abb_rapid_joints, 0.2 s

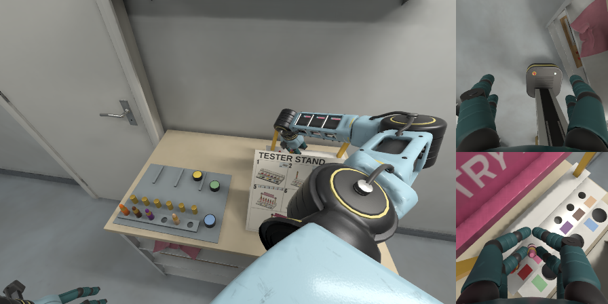R joints 97 110 -120 98 -130 74 16, 245 -691 122, -13 -51 -85, -97 25 0, 0, tips 19 -9 129, 19 8 129, -19 13 131, -19 -13 131. L joints 49 47 -67 119 -118 96 -24, 383 149 119, 0 0 -100, 0 -100 0, 112, tips 19 66 131, 19 -66 131, -19 -66 131, -19 66 131. Torso joints 812. Base. Head -50 45. Camera 104 -65 666, 45 -55 -70, -77 -64 0
T_ROB_R: MoveAbsJ [97.2,110.1,-119.7,98.5,-129.6,73.7,16.1], vmax, fine, tool0;
T_ROB_R: g_MoveTo 0.3;
T_ROB_R: Set_thumb [18.9,-8.6,129.1];
T_ROB_R: Set_index [18.6,7.9,129.0];
T_ROB_R: Set_middle [-18.6,13.0,131.1];
T_ROB_R: Set_ring [-18.6,-13.4,131.0];
T_ROB_L: MoveAbsJ [49.0,46.5,-66.8,119.4,-117.6,95.7,-24.3], vmax, fine, tool0;
T_ROB_L: g_MoveTo 111.7;
T_ROB_L: Set_thumb [18.6,66.1,131.0];
T_ROB_L: Set_index [18.6,-66.1,131.0];
T_ROB_L: Set_middle [-18.6,-66.1,131.0];
T_ROB_L: Set_ring [-18.6,66.2,131.0];
Set_torso [812.4];
Set_base [0.0,0.0,0.0];
Set_head [-50.4,44.6];

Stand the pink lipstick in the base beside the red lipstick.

T_ROB_R: MoveAbsJ [97.3,110.1,-119.8,98.1,-129.2,73.1,15.8], vmax, fine, tool0;
T_ROB_R: g_MoveTo 0.2;
T_ROB_R: Set_thumb [19.0,-8.6,129.1];
T_ROB_R: Set_index [18.6,7.7,128.8];
T_ROB_R: Set_middle [-18.6,6.8,128.9];
T_ROB_R: Set_ring [-18.6,-6.9,128.6];
Set_base [0.1,0.1,0.0];
